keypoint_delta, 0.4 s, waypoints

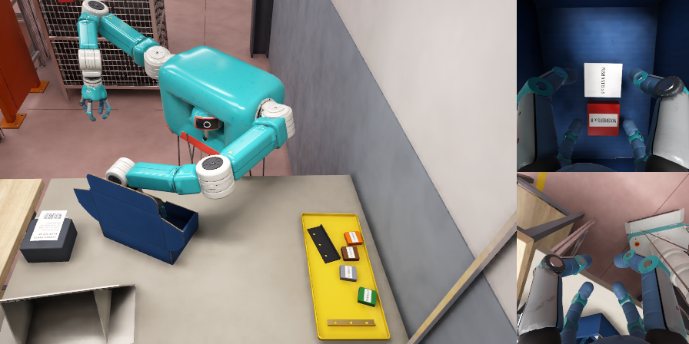R -539 896 1182, -8 99 -10, 99 7 -14, 39, tips 0 -26 123, 27 0 123, 0 26 123, -26 0 123. L -283 1017 778, 26 96 -11, 35 -20 -91, 81, tips 0 48 123, 47 0 123, 0 -47 123, -47 0 123. Base. Camera 1061, 5 70 72, 100 -7 0

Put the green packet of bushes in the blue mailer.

R500500500496499501505500500t500500500i499500500m500500500r500500500 L504429508501498496498500504t500501500i500500500m500500500r500500500 B500500500
